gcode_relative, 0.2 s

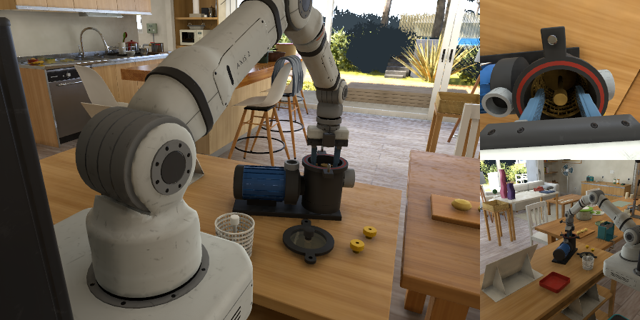R 716 -81 140, 0 0 -100, 36 -93 0, 51. Base. Camera -240 -296 528, 83 43 -36, 46 -89 1

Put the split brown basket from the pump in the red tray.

G91 G1 X0.0 Y0.0 Z0.0 A0.0 B0.0 C0.0 S10.8
